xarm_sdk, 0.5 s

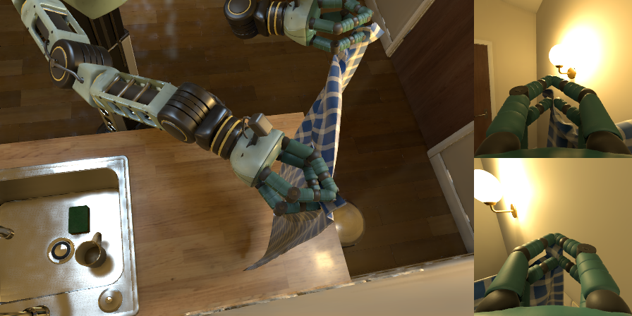R 821 -341 1600, 100 5 2, 5 -100 0, 0, tips 19 -3 131, 19 6 133, -19 13 127, -19 0 123. L 729 -27 1597, 91 25 33, 26 -96 0, 0, tips 19 3 130, 19 -5 133, -19 -8 127, -19 8 127. Camera 764 -554 2048, -13 38 -92, 82 56 11
right.set_servo_cartesian([821.2, -340.7, 1600.5, 0.1, -88.9, -177.1])
right.set_gripper_position(0)
right.move_thumb(18.6, -2.6, 131.2)
right.move_index(18.6, 6.1, 133.2)
right.move_middle(-18.6, 13.1, 126.9)
right.move_ring(-18.6, 0.3, 122.8)
left.set_servo_cartesian([728.8, -26.7, 1596.7, 0.2, -71.0, -164.9])
left.set_gripper_position(0)
left.move_thumb(18.6, 3.2, 129.8)
left.move_index(18.6, -5.4, 132.5)
left.move_middle(-18.6, -7.5, 127.1)
left.move_ring(-18.6, 8.0, 127.0)

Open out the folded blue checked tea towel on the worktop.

right.set_servo_cartesian([818.4, -339.3, 1600.8, 1.9, -88.8, -178.9])
right.move_thumb(18.6, 28.8, 108.4)
right.move_index(18.6, -39.9, 92.3)
right.move_middle(-18.6, -12.1, 112.2)
right.move_ring(-18.6, 19.8, 108.3)
left.set_servo_cartesian([728.2, -26.6, 1597.4, 0.3, -71.0, -164.9])
left.move_thumb(18.6, -24.1, 110.1)
left.move_index(18.6, 38.6, 93.5)
left.move_middle(-18.6, 23.1, 104.7)
left.move_ring(-18.6, -22.2, 104.9)
